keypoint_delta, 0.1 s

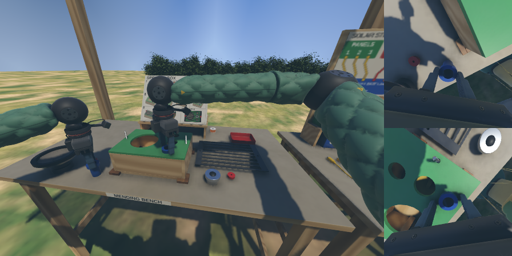R -95 272 415, 0 100 0, 60 0 -80, 58. L -392 334 400, 0 100 0, 59 0 -80, 42. Camera 398, 0 42 91, 100 0 0

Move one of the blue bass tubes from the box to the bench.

R500503500 L500505500490499514511499486
